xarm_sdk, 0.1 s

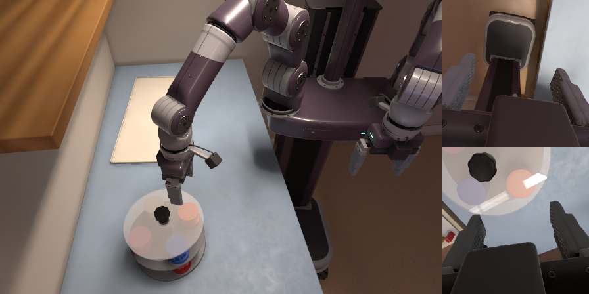R 360 -469 266, 0 -1 -100, -98 20 -1, 80. L 350 -6 323, 0 0 -100, 0 -100 0, 94. Base. Camera 798 -370 853, -70 0 -72, -1 100 0
right.set_servo_cartesian([360.4, -468.6, 266.0, -179.7, -0.7, -101.5])
right.set_gripper_position(726)
left.set_servo_cartesian([350.0, -6.2, 323.0, -179.9, 0.1, 0.0])
left.set_gripper_position(850)
base.move(0.0, 0.0, 0.0)

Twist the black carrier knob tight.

right.set_servo_cartesian([338.1, -423.7, 273.9, -180.2, -0.2, -101.4])
left.set_servo_cartesian([350.1, -6.3, 322.9, -180.0, -0.1, 0.0])
base.move(-0.1, 0.1, 0.0)
